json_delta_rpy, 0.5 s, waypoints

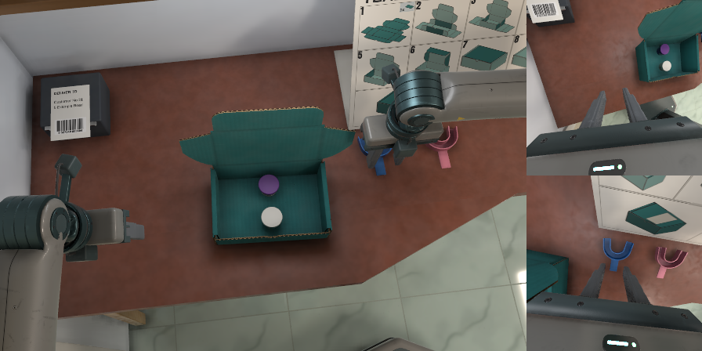R 614 -99 46, -1 0 -100, -30 -95 0, 42. L 651 403 161, 9 -25 -96, -38 -90 20, 40. Base. Camera 360 283 1072, 30 -14 -94, -42 -91 0

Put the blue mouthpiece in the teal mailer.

{"right": {"position": {"x": -1.9, "y": -0.2, "z": -35.1}, "rotation": {"roll": 0.2, "pitch": 0.0, "yaw": 0.4}, "grip": 0.02}, "left": {"position": {"x": -0.2, "y": -0.4, "z": 0.4}}, "base": {"forward": 0.1, "left": 0.0, "turn_left": 0.0}}
